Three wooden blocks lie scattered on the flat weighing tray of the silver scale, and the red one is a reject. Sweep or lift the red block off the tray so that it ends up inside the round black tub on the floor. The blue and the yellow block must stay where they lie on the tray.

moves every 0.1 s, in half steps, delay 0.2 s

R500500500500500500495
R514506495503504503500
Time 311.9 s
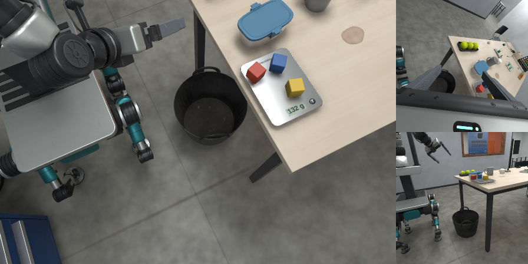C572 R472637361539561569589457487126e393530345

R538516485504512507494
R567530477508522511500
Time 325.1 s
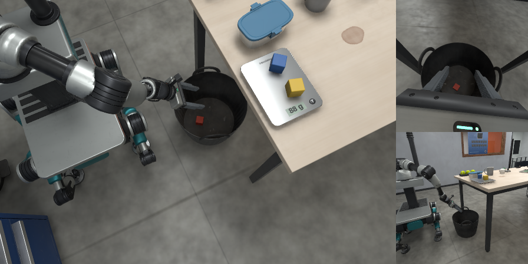C572 R497792387567572519527500404080e438663333

hold
hold
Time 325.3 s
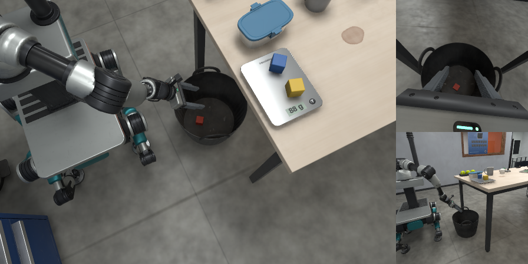C572 R497792387567572519527500404080e438663333

hold
hold
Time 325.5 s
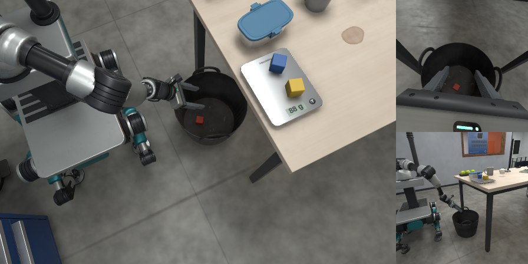C572 R497792387567572519527500404080e438663333

hold
hold
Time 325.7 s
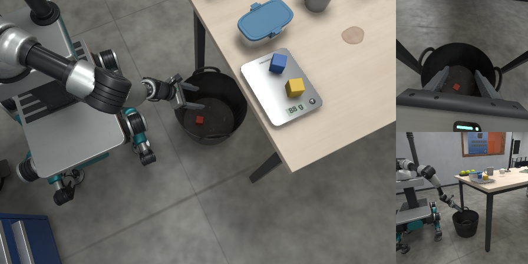C572 R497792387567572519527500404080e438663333

done
